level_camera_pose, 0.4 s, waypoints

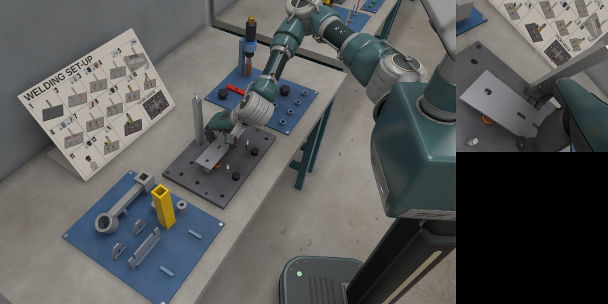R -14 796 727, 4 100 9, -85 -2 53, 50, tips 15 14 125, 24 79 126, 6 79 125, -10 43 56, -22 42 51. Base. Camera 860, 0 76 65, 100 -1 0
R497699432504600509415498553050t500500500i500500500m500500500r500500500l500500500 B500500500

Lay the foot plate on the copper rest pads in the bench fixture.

R496701432504599509415498553036t502529494i499485498m499486496r500499500
